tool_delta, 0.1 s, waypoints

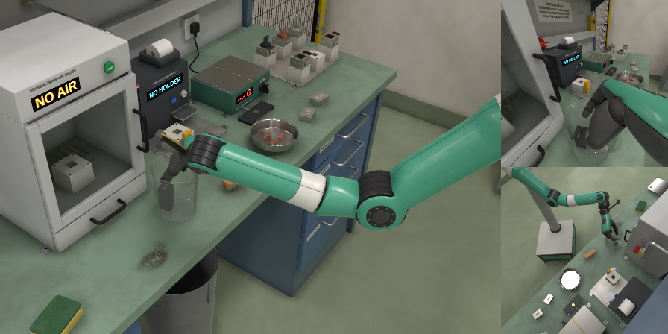R -167 850 1060, -53 83 17, 30 0 95, 16, tips 23 32 153, 24 83 155, 9 55 80. Camera 973, 2 61 79, 100 -4 0

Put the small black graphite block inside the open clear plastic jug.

R500503485500500500501t499500500i499501500m500500507
